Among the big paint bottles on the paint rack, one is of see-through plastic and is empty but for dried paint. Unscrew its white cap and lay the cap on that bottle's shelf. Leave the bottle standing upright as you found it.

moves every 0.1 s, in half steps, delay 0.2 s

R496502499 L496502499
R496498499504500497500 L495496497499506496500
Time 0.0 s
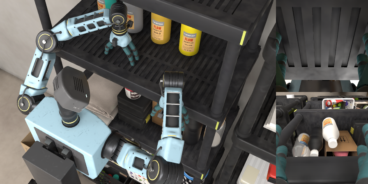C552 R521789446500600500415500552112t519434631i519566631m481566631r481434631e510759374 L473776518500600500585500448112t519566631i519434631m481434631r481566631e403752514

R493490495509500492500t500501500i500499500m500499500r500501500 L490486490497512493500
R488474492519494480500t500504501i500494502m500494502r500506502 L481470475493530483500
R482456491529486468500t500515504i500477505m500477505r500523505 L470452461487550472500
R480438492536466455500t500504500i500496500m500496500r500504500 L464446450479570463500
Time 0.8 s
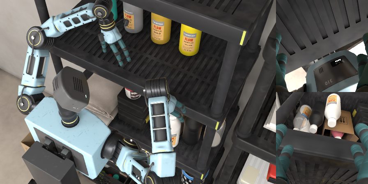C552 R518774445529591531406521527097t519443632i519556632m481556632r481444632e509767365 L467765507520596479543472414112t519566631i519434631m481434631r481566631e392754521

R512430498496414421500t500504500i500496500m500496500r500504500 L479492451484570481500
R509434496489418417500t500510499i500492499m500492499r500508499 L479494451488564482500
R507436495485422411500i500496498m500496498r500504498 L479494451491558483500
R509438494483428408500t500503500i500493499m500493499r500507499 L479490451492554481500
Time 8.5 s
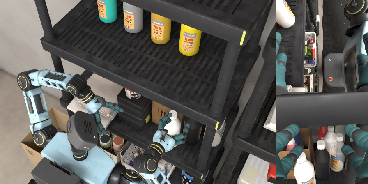C552 R529799444559506581581503441063t519460631i519540631m481540631r481460631e530859372 L459832470561570463445503416112t519566631i519434631m481434631r481566631e363824522

R498552498e500548500 L498550498e502550502
R498550498e498548500 L498550498e502550500
R497552496e498548498 L498552498e502552500
R498552498e498550498 L498554498e500552500
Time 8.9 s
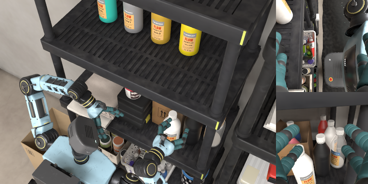C552 R529808444559506581581503441063t519460631i519540631m481540631r481460631e530868372 L459841470561570463445503416112t519566631i519434631m481434631r481566631e363833522

R496554499e500550500 L498554498e500552500
R498552498e500548500 L498552498e502550500
R498552498e500548500 L498552498e502550500
R498550498e498548498 L498550498e502550500
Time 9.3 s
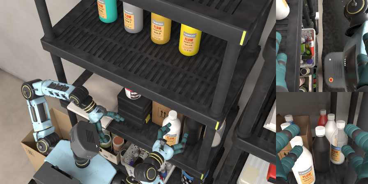C552 R529817444559506581581503441063t519460631i519540631m481540631r481460631e530877372 L459850470561570463445503416112t519566631i519434631m481434631r481566631e363842522

R498546498e493544495 L498546498e504550499
R498538498e490538492 L498538498e504546497
R497530496e491530494 L498530498e504536497
R497522496e495520497 L498524498e502524498
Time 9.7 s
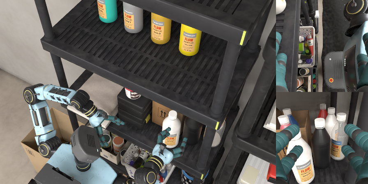C552 R529825444559506581581503441063t519460631i519540631m481540631r481460631e529885372 L459858470561570463445503416112t519566631i519434631m481434631r481566631e363851522

R498514498
hold
hold
hold
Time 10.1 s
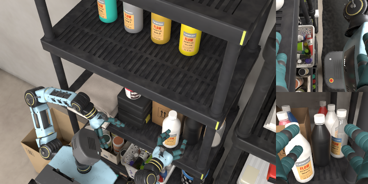C552 R529828444559506581581503441063t519460631i519540631m481540631r481460631e529888371 L459860470561570463445503416112t519566631i519434631m481434631r481566631e363854522

R503502507502502502500
R512500522505506503500
R527500546509512506500
R541498568514516510500
R550500582519520513500
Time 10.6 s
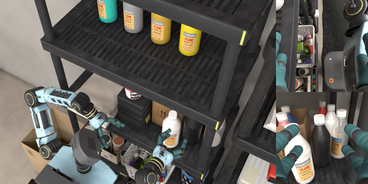C552 R530827446560505579579505439063t519460631i519540631m481540631r481460631e528886371 L459860470561570463445503416112t519566631i519434631m481434631r481566631e363854522

R555500589521520514500
R563500586523518512500
R572498578520518510500
R582498566515516505500
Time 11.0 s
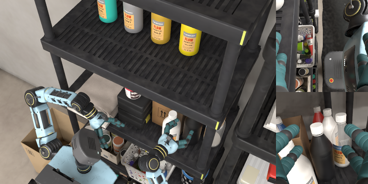C552 R540827460569503572571518431063t519460631i519540631m481540631r481460631e525878371 L459860470561570463445503416112t519566631i519434631m481434631r481566631e363854522

R588496557509516502500
R590494546504514499500
R591492538502514498500
R587494531500514498500
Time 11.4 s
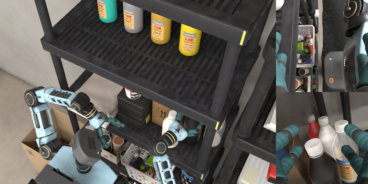C552 R555826472576501565563526426063t519460631i519540631m481540631r481460631e523870375 L459860470561570463445503416112t519566631i519434631m481434631r481566631e363854522

R584496527495512497500
R579498522493510495500
R577502518491508494500
R570510513486506490500e513496526
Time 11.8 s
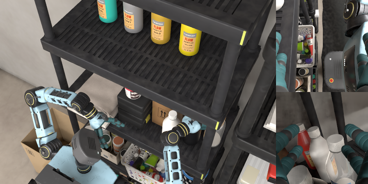C552 R570825478581501559557524421063t519460631i519540631m481540631r481460631e523864381 L459860470561570463445503416112t519566631i519434631m481434631r481566631e363854522

R559520509482502489500
R537524503484500491500
R516524499488498492500
R502516498493498495500
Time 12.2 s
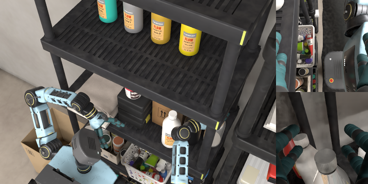C552 R582827480583503556555514418063t519460631i519540631m481540631r481460631e525864384 L459860470561570463445503416112t519566631i519434631m481434631r481566631e363854522

hold
hold
hold
hold
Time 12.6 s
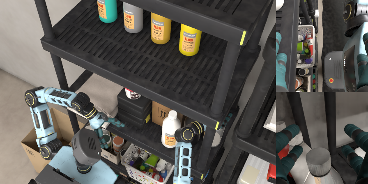C552 R584829480582503557557509418063t519460631i519540631m481540631r481460631e526866383 L459860470561570463445503416112t519566631i519434631m481434631r481566631e363854522

hold
R500500498
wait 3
R495508497498498498500
R493518495495496497500
R487530494491494496500
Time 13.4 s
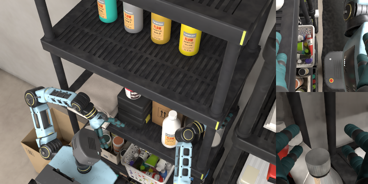C552 R584829480582503557557509418063t519460631i519540631m481540631r481460631e526866383 L459860470561570463445503416112t519566631i519434631m481434631r481566631e363854522

R482538493491492494500
R480542493491492494500
R482542493493492495500
R487534496
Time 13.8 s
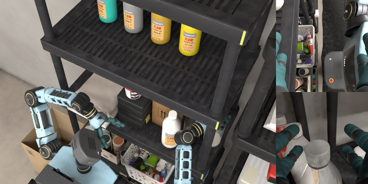C552 R582834480580503560560503420063t519460631i519540631m481540631r481460631e528872380 L459860470561570463445503416112t519566631i519434631m481434631r481566631e363854522

R491524498
R496514499
hold
hold
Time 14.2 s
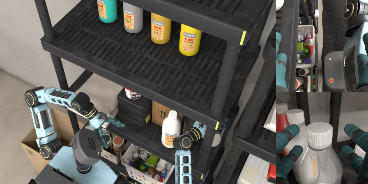C552 R580840479578503562562500422063t519460631i519540631m481540631r481460631e530877379 L459860470561570463445503416112t519566631i519434631m481434631r481566631e363854522

Rt500504500i500495500m500495500r500505500
hold
Rt500505500
Rt500505500i500495500m500495500r500505500
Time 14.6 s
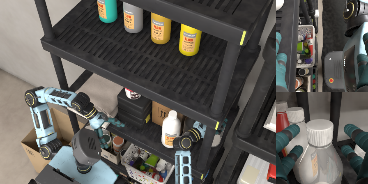C552 R580840479578504562562500422058t519463631i519537631m481537631r481463631e530877379 L459860470561570463445503416112t519566631i519434631m481434631r481566631e363854522

Rt500505500i500495500m500495500r500505500
Rt500505500i500495500m500495500r500505500
Rt500505500i500495500m500495500r500505500
Rt500506500i500495500m500495500r500500499 L498502498
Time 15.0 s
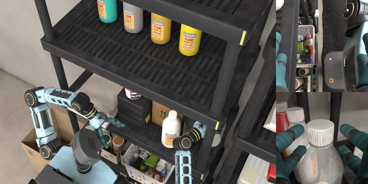C552 R580840479578504562562501422047t519468631i519532631m481532631r481468631e530877379 L459860470561570463445503416112t519566631i519434631m481434631r481566631e363854522

Rt500506500i500495500m500498500r500499500
Rt500506500i500494500m500500499
Rt500501500i500494500
Ri500494500
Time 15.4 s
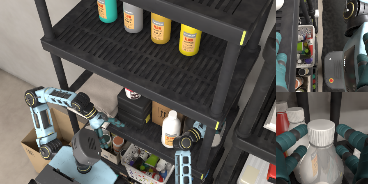C552 R580840479578504562562500422036t519474632i519526631m481530631r481467631e530877379 L459860470561570463445503416112t519566631i519434631m481434631r481566631e363854522

Rt500505498i500494498m500493499r500506499
Rt500513496i500486495m500484497r500516497
Rt500519494i500478491m500476493r500525493
Rt500519494i500476491m500475493r500525493
Rm500475492r500523493
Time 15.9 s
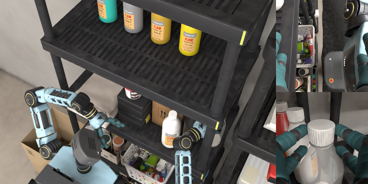C552 R580840479578504562562500422032t519476631i519524631m481529631r481470631e530877379 L459860470561570463445503416112t519566631i519434631m481434631r481566631e363854522

Rt500517494
hold
Rt500514496i500479493m500479494r500519495
Rt500512497i500483495m500482496r500515497
hold
R498500498i500483494
R498494498500500498500m500482495
R500484498499500496500
R502466500497502493500
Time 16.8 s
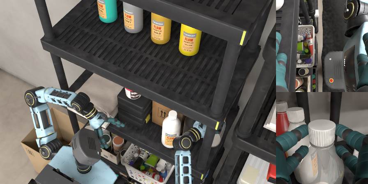C552 R580840479578504562562500422032t519476631i519524631m481529631r481470631e530876379 L459860470561570463445503416112t519566631i519434631m481434631r481566631e363854522

R502452502494504489500
R500446502493504485500
R498450502492504481500t500514496i500480493m500480494r500518495
R496454503494502481500t500515495i500478492m500477493r500520494
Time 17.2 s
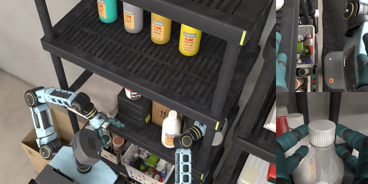C552 R581834480579502561561495421032t519476631i519524631m481528631r481470631e527870380 L459860470561570463445503416112t519566631i519434631m481434631r481566631e363854522

R492460501494502481500t500517495i500476491m500475492r500523494
R484460499496500478500
R475460497496498476500
R464460492497496472500
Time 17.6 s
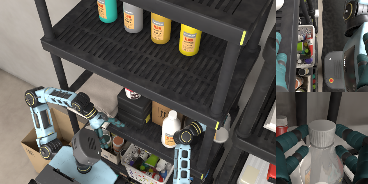C552 R581826480580496560559486420031t518477631i519524631m481528631r481471631e525866381 L459860470561570463445503416112t519566631i519434631m481434631r481566631e363854522

R453462488498492470500
R444466484498488470500
R441472480498486470500
R441476478496484468500
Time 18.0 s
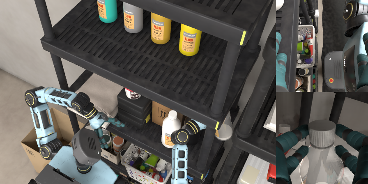C552 R574819479577484562558474422031t518477631i519524631m481528631r481471631e524868379 L459860470561570463445503416112t519566631i519434631m481434631r481566631e363854522

R441480476496484468500
R440484475494484467500
R440486473494484467500
R438488473491486465500
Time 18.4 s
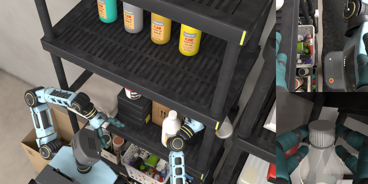C552 R564814476567472569559462429031t518477631i519524631m481528631r481471631e527876375 L459860470561570463445503416112t519566631i519434631m481434631r481566631e363854522

R438490475491486463500
R436494475491488463500e528558507
R437496477491488463500e534562518
R437498477491490465500
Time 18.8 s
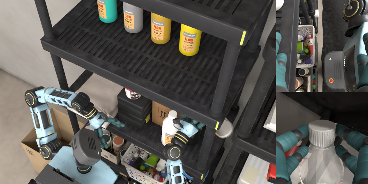C552 R553812472554463576555446436031t518477631i519524631m481528631r481471631e530886374 L459860470561570463445503416112t519566631i519434631m481434631r481566631e363854522

R435500480491490465500
R433500480492490469500
R434502482495490471500
R434502482496488476500
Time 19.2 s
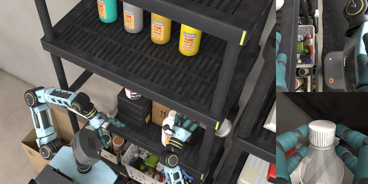C552 R542811468541458581546433442031t518477631i519524631m481528631r481471631e537896380 L459860470561570463445503416112t519566631i519434631m481434631r481566631e363854522

R433502480496488480500
R433502480497488486500
R433500478498488490500
R431504478495486497500
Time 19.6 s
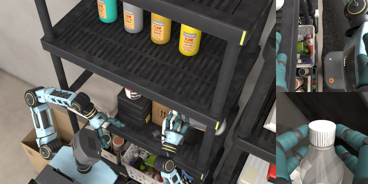C552 R531812465529456585540425447031t518477631i519524631m481528631r481470631e541900386 L459860470561570463445503416112t519566631i519434631m481434631r481566631e363854522

R429506477494486503500
R423512472492488514500
R418522466491490526500
R415540461486496545500
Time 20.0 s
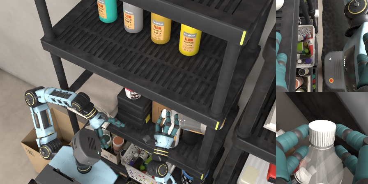C552 R519812462523458588544424452031t518477631i519524631m481527631r481470631e537896380 L459861470561570463445503416112t519566631i519434631m481434631r481566631e363854522

R413558457485502564500
R421572458489508581500
R430578464494514591500
R444578472504516597500
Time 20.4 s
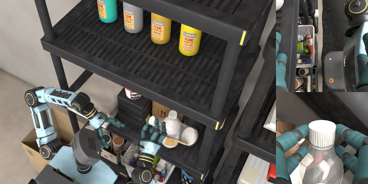C552 R505820455532472590566438457031t518477631i519524631m481527631r481470631e522888364 L459860470561570463445503416112t519566631i519434631m481434631r481566631e364854522

R452576481512518597500
R459572485520518596500
R464570490526518595500e405484469
R468568494534520593500e427486479
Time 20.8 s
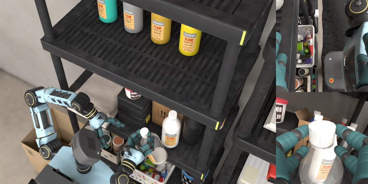C552 R495834450551494586584485448031t518477631i519524631m481527631r481471631e504883355 L459860470561570463445503416112t519566631i519434631m481434631r481566631e364854522

R471564497537522591500e450480491
R475558498538522582500e481472506
R480552500534522571500e489472508
R484538499526518554500e498474509
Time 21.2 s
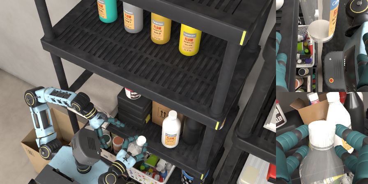C552 R490846449561508579570542442031t518477631i519524631m481528631r481471631e494880352 L459860470561570463445503416112t519566631i519434631m481434631r481566631e363854522

R490526500517512536500e501480508
R494514499510506521500e505486507
hold
hold
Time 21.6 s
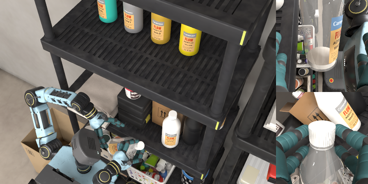C552 R488852449565516574547568444031t518477631i519524631m481528631r481471631e493876353 L459860470561570463445503416112t519566631i519434631m481434631r481566631e363854522

Rt501515495i500475490m500475491
hold
L500504498
L507512493
L516522487
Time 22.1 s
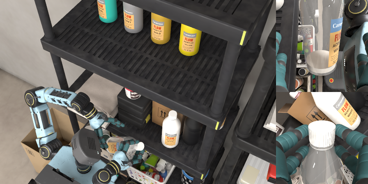C552 R488853449565517574545570445031t519477631i519524631m481528631r481471631e494876354 L459861470561570463445503416112t519566631i519434631m481434631r481566631e363854522

L531538480502502502500
L540550474t500496500i500504500m500504500r500496500
L545556471t500491503i500515504m500515504r500485504
L544554472502502500500t500496500i500504500m500504500r500496500
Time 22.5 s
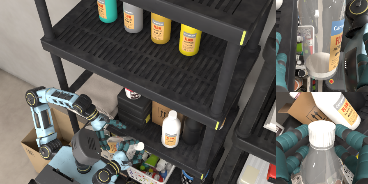C552 R488853449565517574545570445031t519477631i519524631m481528631r481471631e494876354 L463865468560571463445503417112t519566631i519434631m481434631r481566631e367853522

L534544477t500494501i500509502m500509502r500491502
L523532483t500482502i500528502m500528502r500472502
L510518490t500496501i500507501m500507501r500493501
L503510495t500484501i500526500m500526500r500474500
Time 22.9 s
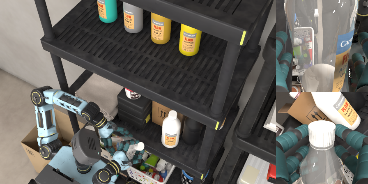C552 R488853449565517574545570445031t519477631i519524631m481528631r481471631e494876354 L470873463560571463444504417098t519558632i519443633m481443633r481556633e373852521

Lt500512497i500486496m500485496r500513496
Lt500507497i500487496m500486496r500512496
Lt500495500i500511500m500511500r500487500
R498500498502500502500 Lt500473500i500541496m500541496r500458497
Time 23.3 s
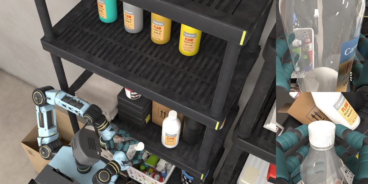C552 R488853449565517574545570444031t519477631i519523631m481528631r481472631e494876354 L471875463560571463444504417087t519553633i519450634m481450634r481551633e374852521

Lt500460496i500561487m500560487r500440488
Lt500503499i500499499m500498499r500499499
Lt500489499i500522498m500520498r500476498
Lt500474497i500544490m500543490r500455490
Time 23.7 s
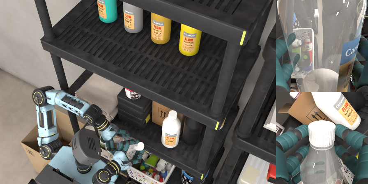C552 R488853449565516574545570445031t519477631i519523631m481528631r481471631e494876354 L471875463560571463444504417078t519547632i519453633m481454633r481547633e374852521

Lt500466494i500554484m500553484r500445484
Li500553485m500552485
Lt500468495
Lm500551485r500448485
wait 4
L498500498
hold
hold
R500502498500500500500t500508498i500488496m500487496r500511497
Rt499500500i500501500m500501500r500501500
Rt500498500i500502500m500502500r500498500
Rt500496500i500504500m500504500r500496500
Rt501488500i500512500m500510500r500490500
R498502498t501482499i500516500m500516500r500484499
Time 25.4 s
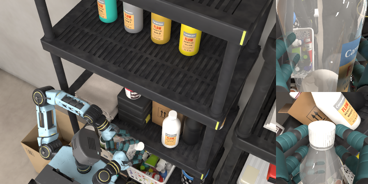C552 R488853449565517574545570445035t518474631i519526631m481530631r481469631e494876354 L471875463560571463444504417074t519544631i519455632m481456633r481545632e374851521

Rt500486500i500513500m500510501r500489500
Rt500494500m500504500r500497500
hold
Rm500499500
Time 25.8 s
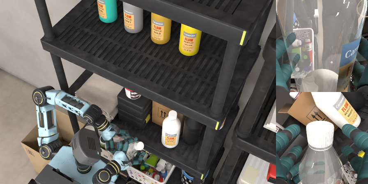C552 R488853449565517574545570445065t519458631i519539631m481542631r481456631e494876354 L471875463560571463444504417073t519544631i519455632m481456633r481545632e374852521

R501498496497494505500t500501500r500502500
R504494491492484512500
R512486486489476528500t500503500i500496500m500496500r500504500
R519480482491470550500t500501500i500499500m500499500r500501500
R521478484497474574500t500503500i500496500m500496500r500504500
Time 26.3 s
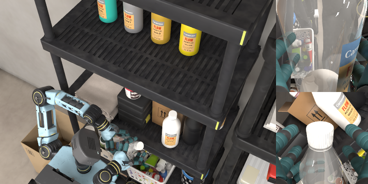C552 R488852449560521577545571445066t519459631i519541631m481541631r481459631e499877355 L471875463560571463444504417073t519544631i519455632m481456633r481545632e374852521

R520480488507488594500t499500500i500501500m500501500r500499500
R517484491510504608500t500501500i500501500m500501500r500501500
R515486493507514615500t500499500i500501500m500501500r500499500 L498500498
R513488494501520616500t501500500r500500499
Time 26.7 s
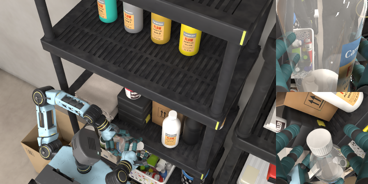C552 R491849447534543584515585450062t518461631i519539631m481539631r481461631e508878358 L471875463560571463444504417073t519544631i519455632m481456633r481545632e374852521

R513490495495524613500r500500499
R509494496488530612500t500501500i500499500m500499500r500501500
R506496499482532609500
R506498501473534609500
